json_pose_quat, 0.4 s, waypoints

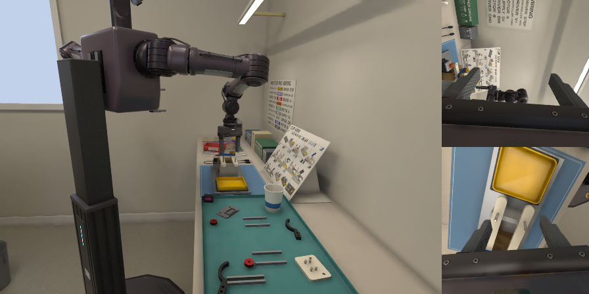R 452 -192 1031, 1 0 -100, -95 33 -1, 76. L 429 304 1240, 71 -71 0, 0 0 100, 110. Base. Camera -413 -919 1349, 72 65 -26, 67 -74 2
{"right": {"position": [0.452, -0.192, 1.031], "rotation": [0.003, -0.581, 0.814, -0.002], "gripper": 0.076}, "left": {"position": [0.429, 0.304, 1.240], "rotation": [0.654, 0.653, 0.271, 0.268], "gripper": 0.110}, "base": [0.000, 0.000, 0.000]}

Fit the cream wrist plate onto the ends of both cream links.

{"right": {"position": [0.331, -0.283, 1.002], "rotation": [0.000, -0.557, 0.830, -0.002]}, "left": {"position": [0.429, 0.304, 1.241], "rotation": [0.654, 0.653, 0.271, 0.269]}}
